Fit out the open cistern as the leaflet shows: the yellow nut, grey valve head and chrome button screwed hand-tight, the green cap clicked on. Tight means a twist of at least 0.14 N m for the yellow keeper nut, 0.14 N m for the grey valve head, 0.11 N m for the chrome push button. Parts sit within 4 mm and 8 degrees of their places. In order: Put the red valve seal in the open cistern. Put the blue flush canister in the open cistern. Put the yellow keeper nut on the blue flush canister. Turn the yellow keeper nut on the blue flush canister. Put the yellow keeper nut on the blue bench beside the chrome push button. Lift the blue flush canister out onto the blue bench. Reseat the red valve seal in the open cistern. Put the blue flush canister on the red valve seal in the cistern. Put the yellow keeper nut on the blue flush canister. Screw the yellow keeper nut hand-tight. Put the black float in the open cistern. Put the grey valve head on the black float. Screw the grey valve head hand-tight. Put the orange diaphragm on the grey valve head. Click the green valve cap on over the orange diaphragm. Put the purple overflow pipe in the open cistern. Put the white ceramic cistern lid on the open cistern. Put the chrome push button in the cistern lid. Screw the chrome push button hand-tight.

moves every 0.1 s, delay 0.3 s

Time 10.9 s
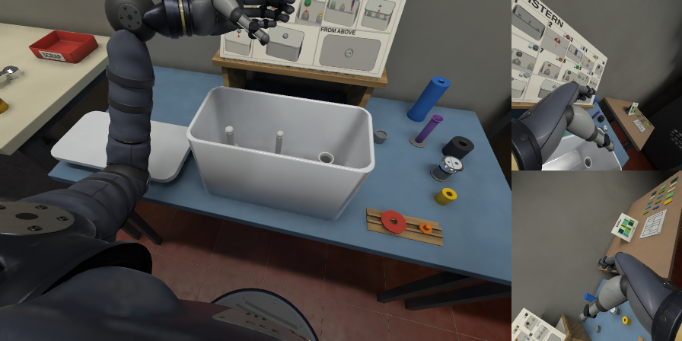C555 R623534275485510598599507514096t515488623i521606624m504606625r487607622l472604602e611604197 L504543356591518463461509408096t515512623i521394624m504394625r487393622l472396602e426607319 E524555

hold
R500498500 L500498500
R500492500e500492500 L500492500e500492500
R500485500e499485500 L500485500e500485499
R500479499e500479500 L500479499e500479500
R499474499e504474500 L500474499e500476503
R500474500e504473500 L500474500e500475503
R500478501e501478500 L500478501e500478501
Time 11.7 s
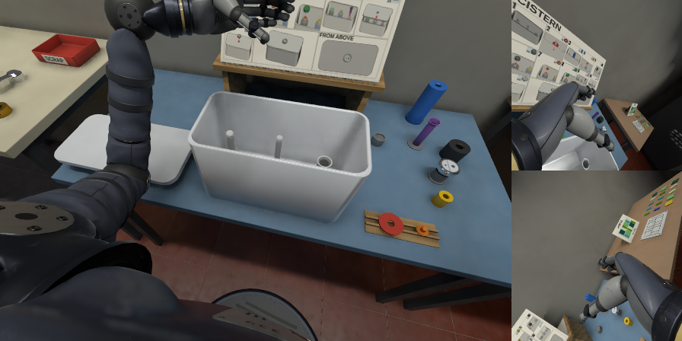C555 R623534275485510598599507514096t515488623i521606624m504606625r487607622l472604602e612603197 L504542356591518463461509409096t515512623i521394624m504394625r487393622l472396602e426607319 E524555

R500480500e499480500 L500480500e500480499
R500479500e500479500 L500479500e500479500
R500479500e500480500 L499479499e500480499
R500479500e500479500 L499479500e500479500
R500479500e500479500 L500479500e500479500
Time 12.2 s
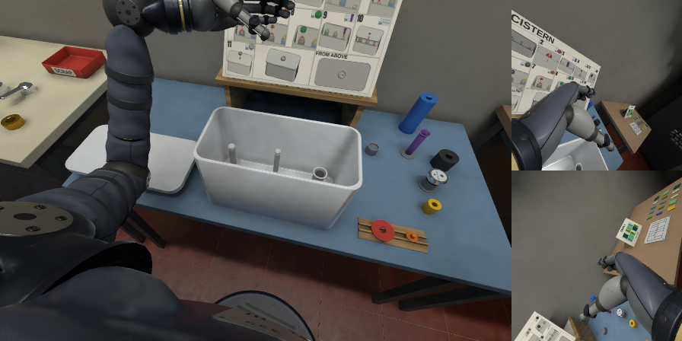C555 R623533275485510598599507514096t515488623i521606624m504606625r487607622l472604602e613602197 L504541356591519463461509409096t515512623i521394624m504394625r487393622l472396602e426606320 E524555

R500480500e499480500 L500480500e500480500
R500483500e496484500 L500484500e500482497
R500490500e494491500 L500490500e500488496
hold
hold
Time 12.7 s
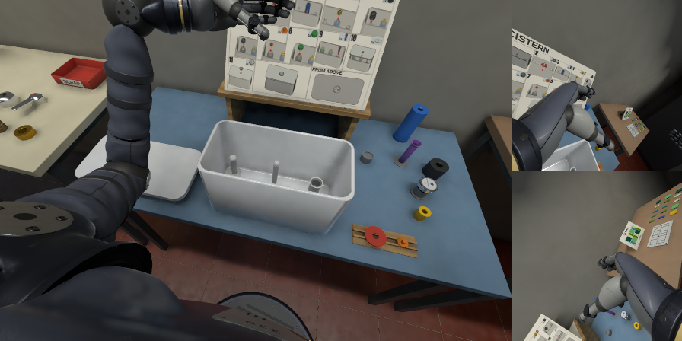C555 R623533275485510598599507514096t515488623i521606624m504606625r487607622l472604602e612603197 L504542356591519463461509409096t515512623i521394624m504394625r487393622l472396602e426606320 E524555

hold
hold
hold
R499499499
Ri501500500r500494501l500499500
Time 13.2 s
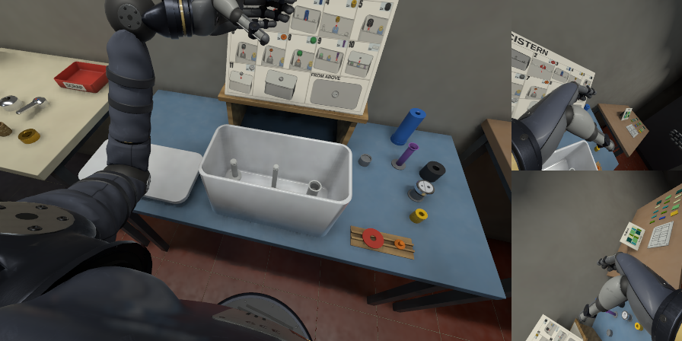C555 R623534275485510598599507514096t515488623i521606624m504606625r487607622l472604602e611604197 L504543356591518463461509408096t515512623i521394624m504394625r487393622l472396602e426607319 E524555

Ri502500500m501500500r500467498l502482507
Rm502500500r502439474l505451500
Rr502447453l507439474
Ri501500500r504473453l505459452
Rl503486463
Rr500499492l500500483
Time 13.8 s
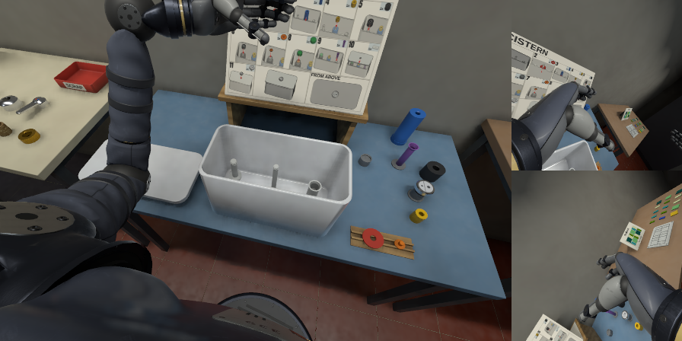C555 R623534275485510598599507514096t515488623i523605624m505606625r487553606l474565607e611604197 L504543356591518463461509408096t515512623i521394624m504394625r487393622l472396602e426607319 E524555

Rr500500498
R502504506497498499500t500507501i500489501m500493500r500500496l501501497 L499501501500500501500t500493501i500507501m500507500r500508500l500505503
R505511518491494496500t500512501i500487501m500488500 L497502502500500504500t500489501i500512501m500512500r500512500l500509505
R507520531485491492500t500508501i500494500m500488500 L496504504500500508500t500487501i500513501m500512500r500512500l501509504
R508530540480487489500t500506500i500497500m500495500 L494505507501500512500t500488500i500511500m500512500r500512500l501510504
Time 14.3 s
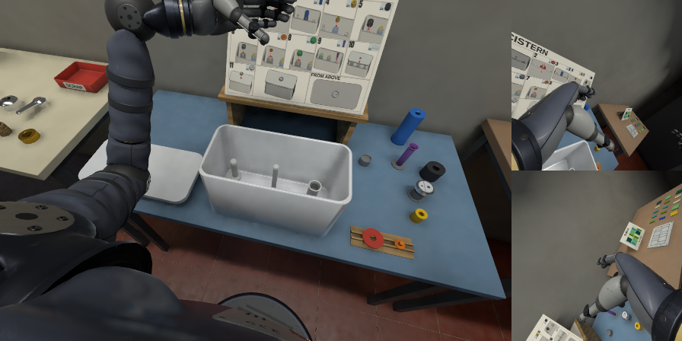C555 R623534275485511598599506514096t515488623i524605625m506606625r490540569l478538561e611604197 L504543356591519463461508408096t515512623i521395624m504394625r487394622l472396602e426607319 E524555

R507538544477485487500t500504500i500498500 L492506508501499514500t500491501i500504500m500502500r500506500l500505502
R504544543477485485500t500515501i500492501m500495500r500501498l500500498 L491505509501499515500t500498500m500502500r500502500l500504502
R501548538477485484500t500501500i500499500m500499500r500501500l500500499 L491505509500499515500t500492500i500503500m500503500r500502500
R497551534478484483500i500502500l500500501 L491504510500498515500t501476497i500512499m500508499
R493552529480483482500r500500501l500500501 L492504510501498514500t500499500i500501500m500501500
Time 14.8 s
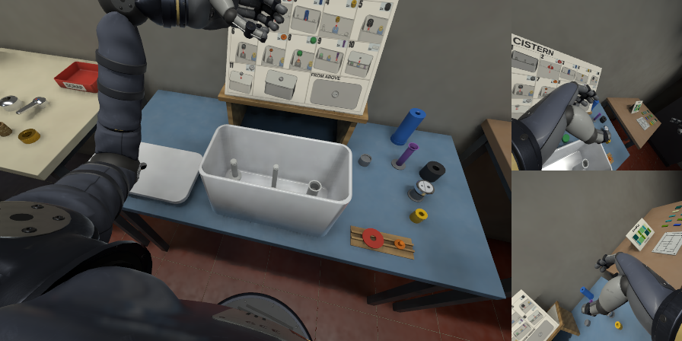C555 R626550294470546584594497535076t515501624i524592625m506594625r490540566l479539560e619591193 L500546359586536463460502408069t515494625i521411626m504409625r488411622l472409609e420598324 E524555

R490553524483483482500 L493505510501498513500t500509500i500497500m500500501
R484553519485482482500 L494507509501498513500m500499500
R476553516487480482500 L494508508501499514500
R469551513489479482500 L493509507502500514500
R461549509492478483500 L491510506502501514500
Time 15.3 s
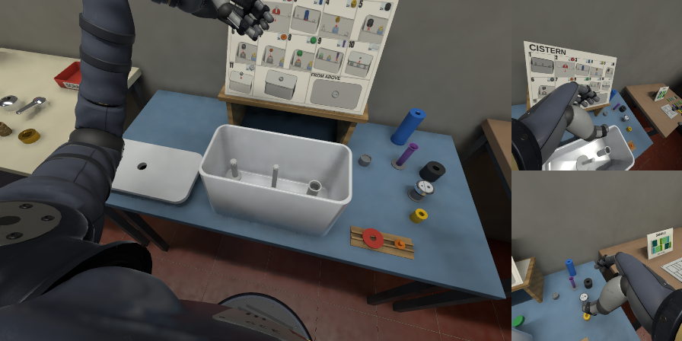C555 R623580308471581551576487564076t515502624i524592626m506593625r490540566l479539560e626576195 L496550364575557466464492407062t515490625i521414626m504413626r488413622l473412610e416587329 E524555

R455545505495477486500 L489511504502501515500
R452543501497477489500 L487510503503502516500
R453543499498477490500 L485509502503503517500e490479503
R456545497497478491500 L484507501502503517500e485475501
R461548496496479492500 L482506500502503517500e485474500
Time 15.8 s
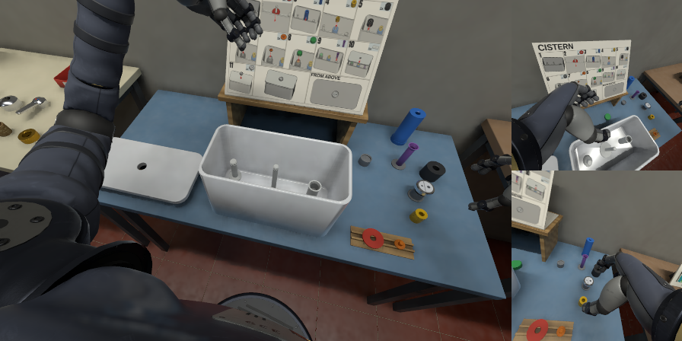C555 R604607313482595527539482590076t515502624i524592626m506593625r490540566l479539560e624586202 L490556368556576468466486407065t515493624i521413625m504414625r488413622l473412610e414579332 E524555

R467552495495479492500 L481504499502503517500e488476500
R475556494493481492500 L481503498501503516500e488476499
R483558493492483491500 L483501498501503514500e491479499
R489554493492485492500 L486500498501503511500e494483499
R493542494493489494500 L490499499501502508500e495486499
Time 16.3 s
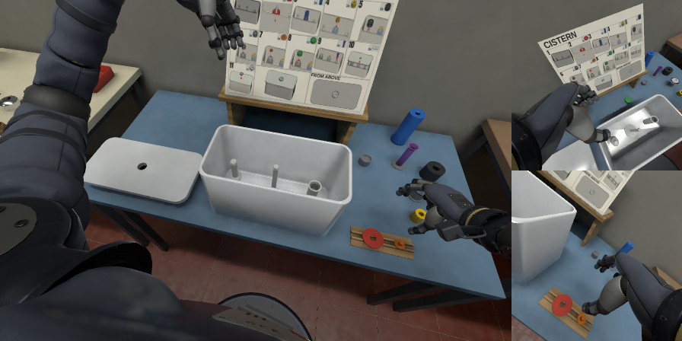C555 R584633310490599513497486599076t515502624i524592626m506593625r490540566l479539560e619596206 L480560368528591469467479408065t515493624i521413625m504414625r488413622l473412610e407566332 E524555

R496527495495493496500 L493499499500501505500e496490499
R499512497
R500502500 L500500499500500501500
hold
hold
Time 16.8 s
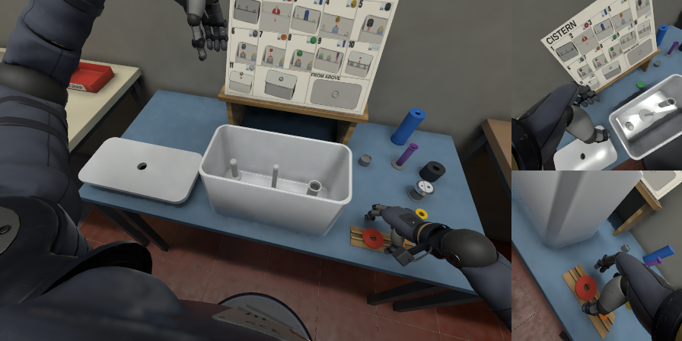C555 R579655306500600500476500597076t515502624i524592626m506593625r490540566l479539560e616601209 L473560367512594469467474409065t515493624i521413625m504414625r488413622l473412610e404559331 E524555

R500506500
R500512500
R500514500
R500512500
R500508499
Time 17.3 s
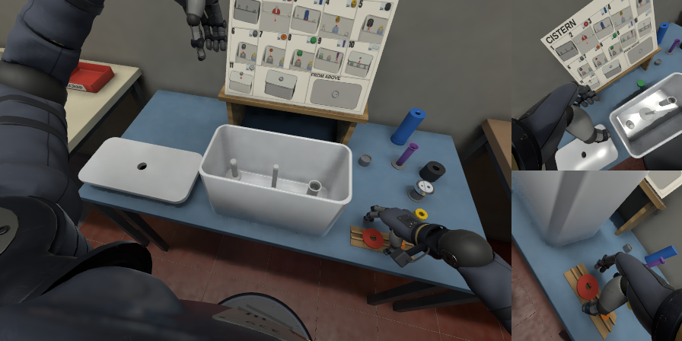C555 R579657307500600500476500597076t515502624i524592626m506593625r490540566l479539560e615602209 L473560367511594469467474409065t515493624i521413625m504414625r488413622l473412610e404559331 E524555

hold
hold
hold
R499501500t500509500i500493500m500492500
R499502500t500512500i500489500m500488500
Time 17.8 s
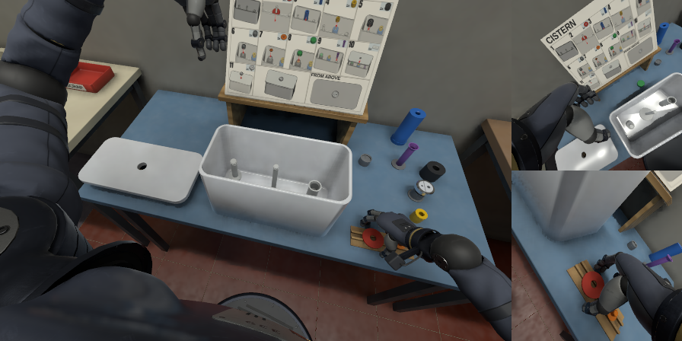C555 R579662307500600500476500597076t515502624i524592626m506593625r490540566l479539560e614603209 L474560367512594469467474409065t515493624i521413625m504414625r488413622l473412610e404559331 E524555

R499502499t500512500i500490500m501488500
Rt500504500i500491500m501495500
Rt500498500i500496500m500499500
Rt500501500i500500499m500498500
Rt500505500r500500498l500500498
Ri500499500m500497500r500500497
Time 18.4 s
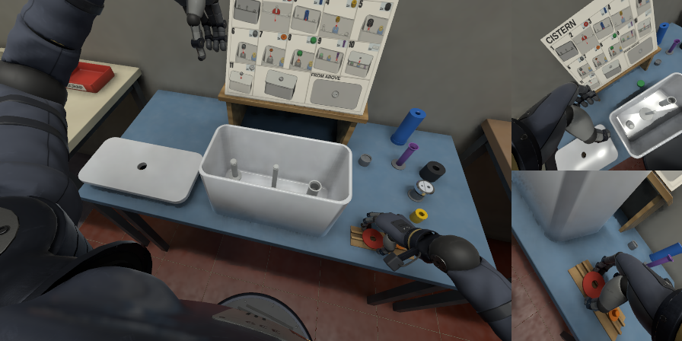C555 R579662306500600500476500597054t515511625i524579626m507581625r490540566l479539560e614604209 L474560367512594469467474409065t515493624i521413625m504414625r488413622l473412610e404559331 E524555

Ri500498500m500497499r500500497l501500497
Ri500497500m500496499r500500497
R500498500l500501498
R500489500r500501498
R500478501
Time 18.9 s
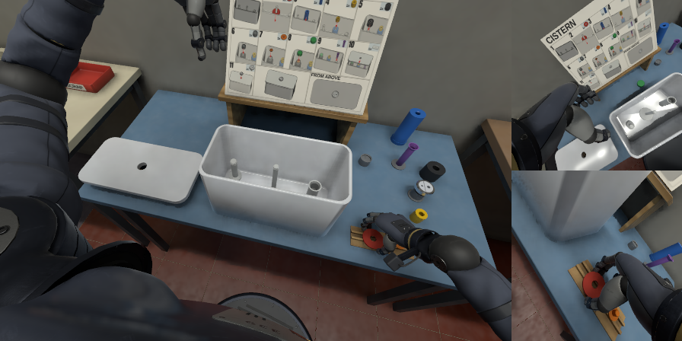C555 R579662306500600500476500597052t515512625i524580625m506580625r490540563l479539556e614604209 L474560367512594469467474409065t515493624i521413625m504414625r488413622l473412610e404559331 E524555

R499465501
R498456501499500501500
R497458502
R497467502
R498482502500499501500
